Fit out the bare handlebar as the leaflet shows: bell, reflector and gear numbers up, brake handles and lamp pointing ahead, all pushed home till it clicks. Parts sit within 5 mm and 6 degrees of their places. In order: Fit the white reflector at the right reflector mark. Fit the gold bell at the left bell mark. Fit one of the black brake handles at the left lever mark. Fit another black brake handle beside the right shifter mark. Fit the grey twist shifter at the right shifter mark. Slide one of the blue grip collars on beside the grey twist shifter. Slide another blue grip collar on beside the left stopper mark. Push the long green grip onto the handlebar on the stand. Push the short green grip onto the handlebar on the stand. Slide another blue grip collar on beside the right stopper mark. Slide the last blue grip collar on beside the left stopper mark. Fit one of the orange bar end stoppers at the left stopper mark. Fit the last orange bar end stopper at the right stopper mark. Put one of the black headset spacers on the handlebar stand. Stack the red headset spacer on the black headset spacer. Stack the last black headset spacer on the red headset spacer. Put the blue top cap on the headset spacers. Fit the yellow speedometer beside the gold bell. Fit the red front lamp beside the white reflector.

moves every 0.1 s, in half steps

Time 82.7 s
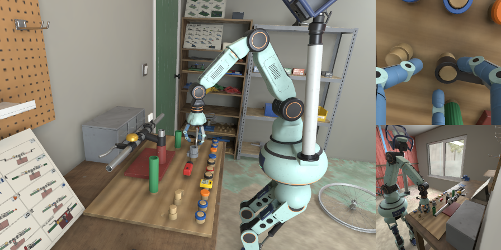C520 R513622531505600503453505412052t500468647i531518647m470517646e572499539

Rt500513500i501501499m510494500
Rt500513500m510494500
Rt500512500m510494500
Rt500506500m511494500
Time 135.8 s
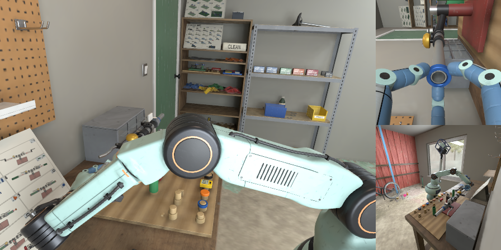C520 R439599411519499598451586510026t500479646i519511646m482510646e499549354

R504500520
R505500534
R506500542t500514494i482489490m518491490
R507500541t500505498i493496497m507497497
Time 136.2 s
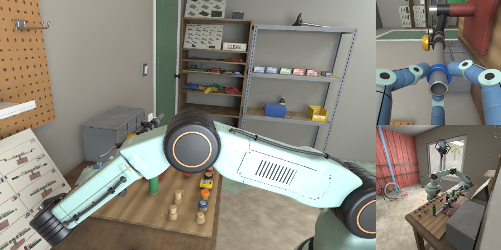C520 R441599417519499598451587510026t500479646i519511646m482510646e499548357

R505500531t500499500i501501500m499500500
R504500520t500497500i502502500m497501500
Rt500495500i504503500m496502500
R500500503t500491500i507504500m492506500
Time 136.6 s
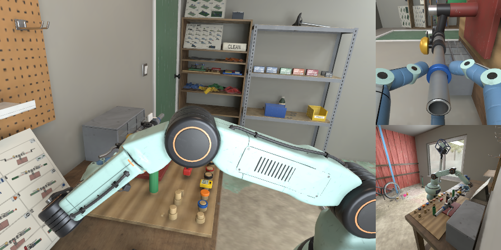C520 R442599422519499598451586510032t500476646i522513647m480511646e499547360

Rt500493500i506503500m493505500
R500500500i503502500
Rm498501500
hold
R498500499
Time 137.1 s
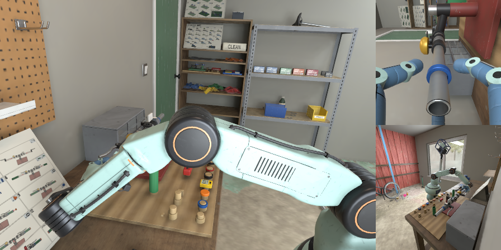C520 R442599422519499598451586510046t500469646i527516647m473515646e499547360

R500500494
R499500486
R493500465
R490500441
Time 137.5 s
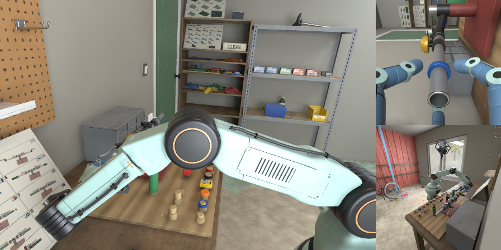C520 R441599418519500598451586510046t500469646i527516647m473515646e499547358

R489492427493504496500
R491480427484510491500
R505462451468518486500
R520446480452526483500
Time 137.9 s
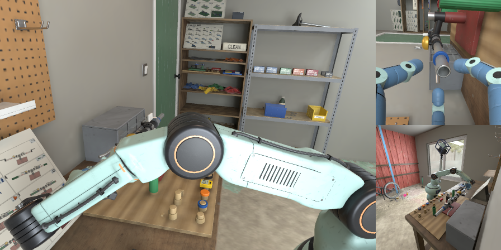C520 R440595404527511596457590501046t500469646i527516647m473515646e500546351

R532444509441526483500
R541450529432526487500
R549462544429524494500
R550478553429518503500
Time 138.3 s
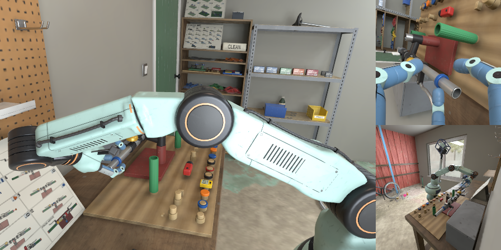C520 R449586408546550574462586465046t500469646i527516647m473515646e505534360

R552486560429514513500
R553494561431512520500
R554500560434508531500
R553506558439506540500
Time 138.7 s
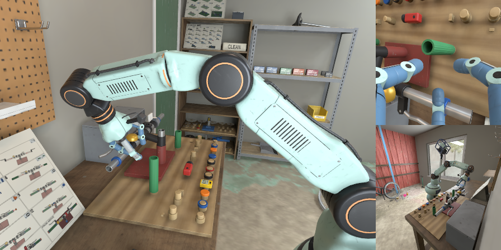C520 R460585420540585534448552432046t500469646i527516647m473515646e518517375

R555510555447504550500
R553514548457502553500
R541512532472502542500
R527508521484502528500
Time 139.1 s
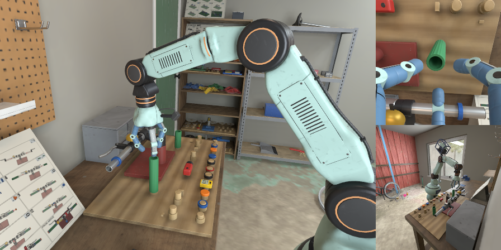C520 R470589429507600504436507424046t500469646i527516647m473515646e537502383

R512506510493502515500
hold
hold
R498498499500500500500
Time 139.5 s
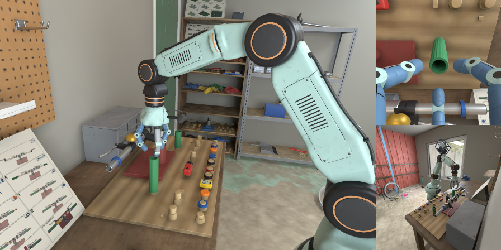C520 R472589430500600501435500424046t500469646i527516647m473515646e540501383

R501502498
R501512498
R500526500
R497546500
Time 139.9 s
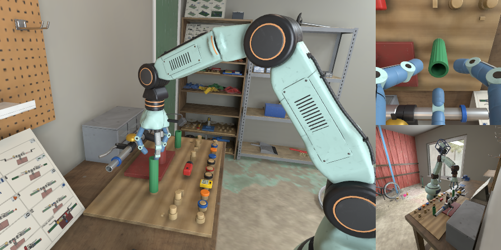C520 R472593430500600501435500424046t500469646i527516647m473515646e540501383

R499562502
R500568500
R500564500499500502500
R500552500
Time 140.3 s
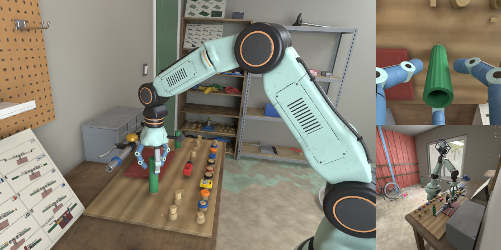C520 R472606430500600500435500424046t500469646i527516647m473515646e536504386

R500538500500500500500t500504500i496497500m504498500
R500524500
R500512500t500504500i496497500m504498500
Rt500504500i495498500m504498500
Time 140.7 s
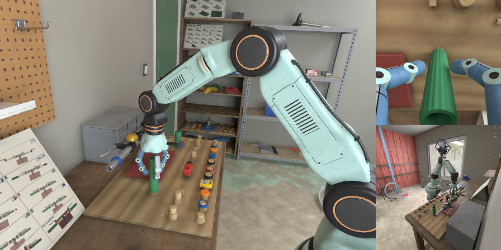C520 R472612430500600500435500424038t500473646i523513647m476514647e534506387

Rt500504500i495498500m504498500
R500500500t500504500i495498500m504498500
Rt500504500i495497500m504498500
Rt500504501i500499500m501500500
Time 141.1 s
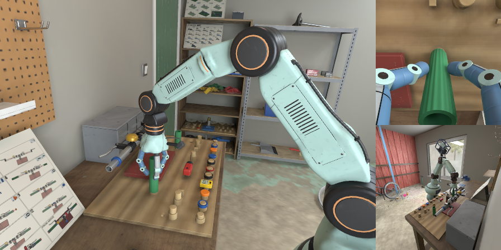C520 R472612430500600500435500424030t500477646i519511647m479512647e534506387

Rt500499500i498499499m501499499
Rt500507497i489493494m511494495
Rt500514493i479488488m521488489
Rt500520490i474485484m526485485
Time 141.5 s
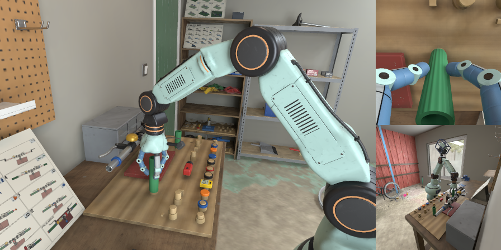C520 R472612430500600500435500424026t500478646i517509646m481511646e534506387

Ri475487485m525486485
hold
R500494500i477488486
R500484500
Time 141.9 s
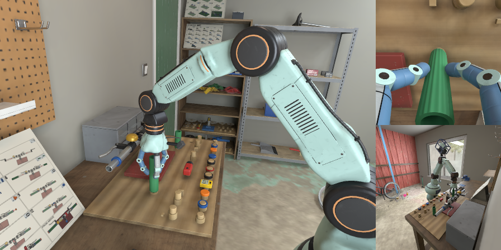C520 R472611430500600500435500424025t500479646i517509646m481511646e534506387

R500472500
R500464497500500497500
R495460488503496490500
R491460474508494481500
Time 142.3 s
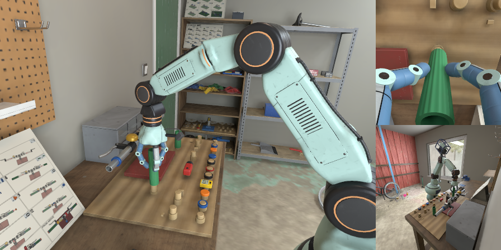C520 R471604429503600501436503423025t500479646i517509646m481511646e535505385

R480462449521490466500
R473468430533486452500
R465474418544488451500
R459478415555488457500i476489486m524485485
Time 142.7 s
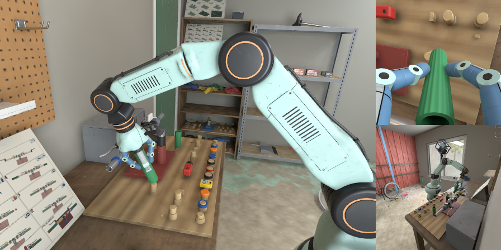C520 R466596414535589530451544425025t500479646i517509646m481511646e525510375

R455482414564488465500
R451488413569488475500
R447494415573486486500
R443498422574484497500
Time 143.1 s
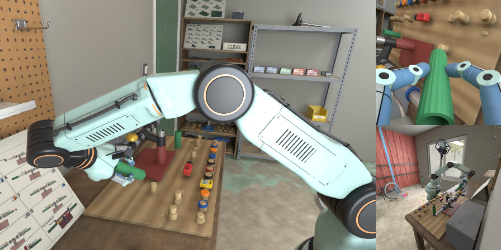C520 R455592397542556572467583455025t500479646i516510646m481511646e511523358

R435504431573484507500
R429510442572482514500
R426518460568480522500
R429522479560478525500
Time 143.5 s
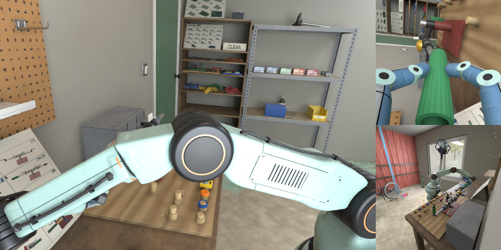C520 R439593387527516595459591496025t500479646i516510646m481511646e501544344

R446520496546482521500
R462516504532488514500
R482508506515492507500
R495504503
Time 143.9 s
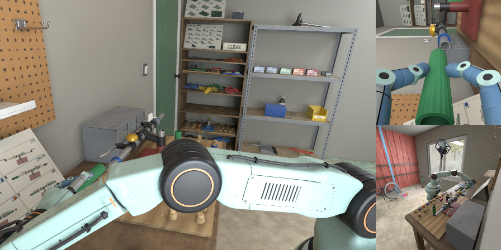C520 R432595388519500598451587509025t500479646i516510646m481511646e498557342

Ri478488487m524485485
hold
hold
R505504504503500500500
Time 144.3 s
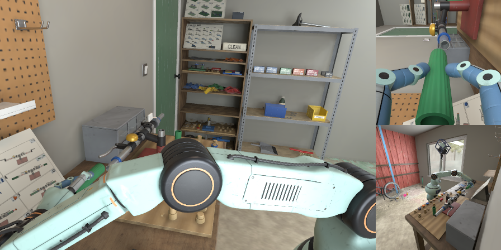C520 R432595388518500598451587509025t500479646i516509646m481511646e498557342

R509508508
R515514510
R518516513501498498500
R517514511
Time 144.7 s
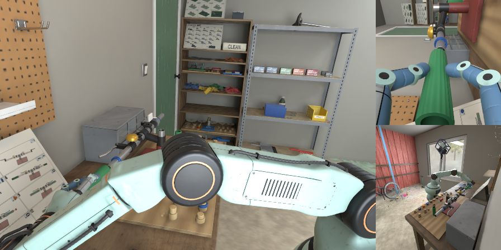C520 R435598390517498599451587510025t500479646i516509646m481511646e498555343

R510510506502500501500
R505506504
R502502501
hold
hold
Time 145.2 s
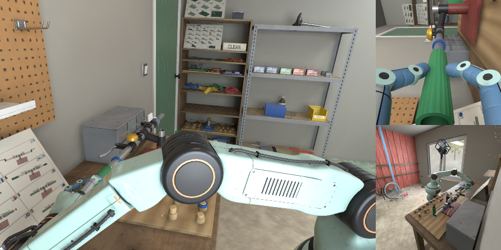C520 R436599391517498599451586511025t500479646i516509646m481511646e498554343

hold
R500500503
R502500504
R502500507
R501500508
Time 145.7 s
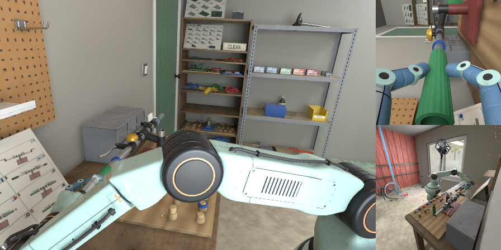C520 R437599392517498599451586511025t500479646i516509646m481511646e498554344

R501500508
R502500510
R502498510
R501498508
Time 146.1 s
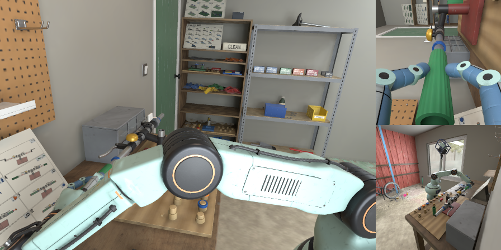C520 R437599394517498599451586511025t500479646i516509646m481511646e498553345

R500500506t499519490i478489488m524484485
hold
hold
hold
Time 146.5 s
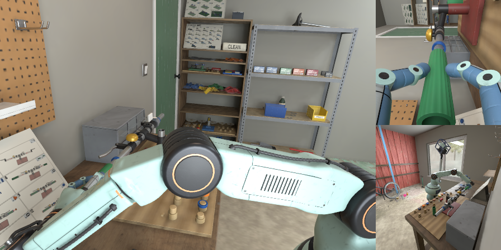C520 R437599395517498599451586511025t500479645i516510646m481510646e498553345

R502500513
R506500526
R509498547
R511498564
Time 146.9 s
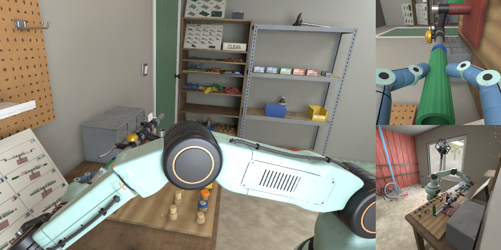C520 R438599402517498599451586511025t500479645i516510646m481511646e498551348

R511500573
R513500574
R514500575
R513500571
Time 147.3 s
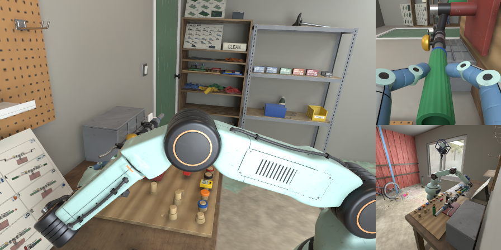C520 R441599417517498598451586511025t500479645i516510646m481510646e499547357

R510500559
R508500543t499515493i483491491m519488489
R504500527t500505498i494497498m507496497
R502500513t500499500i501500500m499500500
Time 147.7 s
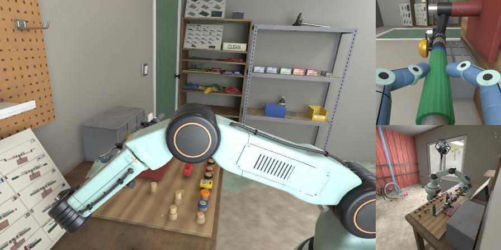C520 R443599427517498598451586510027t500478646i517510646m480511646e500546362

Rt500497500i503502500m498501500
Rt500495500i504502500m496502500
Rt500491500i509505500m494504500
Rt500494501i509505500
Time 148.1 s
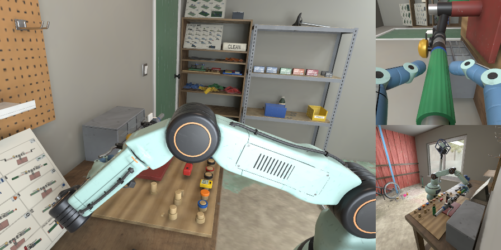C520 R443599427517498598451586511040t500471646i523513646m475514646e500545362

Ri506503500
R500500500i502501500m499501500
hold
R498500496
R498500487
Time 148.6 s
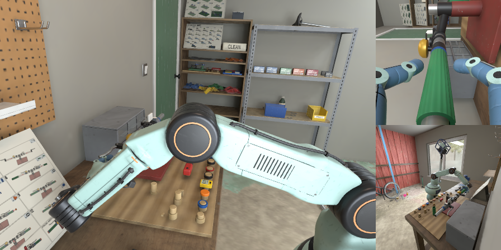C520 R443599427517498598451586511046t500469647i527515646m473515647e500546362

R495500466
R491502445
R487502423
R486502406496502502500
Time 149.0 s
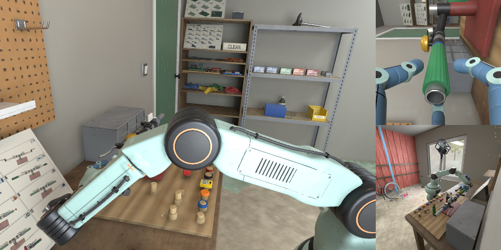C520 R441600416517498599451587510046t500469647i527515646m473515647e499547356

R492498401484504510500
R499492402472508521500
R507486403458512530500
R514482407448516537500
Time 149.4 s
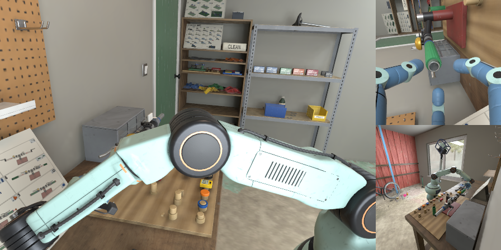C520 R440599396520514597442581500046t500469647i527515646m473515647e501542346

R520476409444522541500
R524474410444524541500
R529474414445526540500
R532472414444532541500
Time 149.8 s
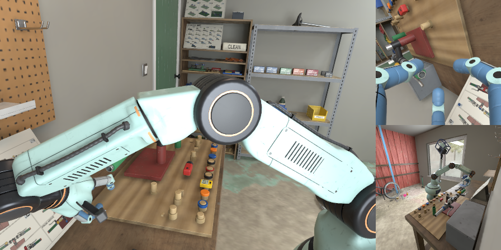C520 R446595373523562575417552482046t500470647i527515646m473515647e511525344

R535472416445534540500
R539474418445536537500
R543478419446538535500
R542484420447540534500
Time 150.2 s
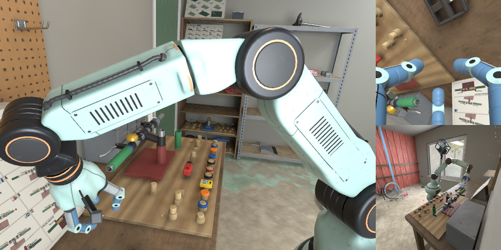C520 R452591356517588545403524489046t500470647i527515646m473515647e525508347

R541492422447542531500
R538500427451540527500
R527504447463530518500
R516504466475520510500
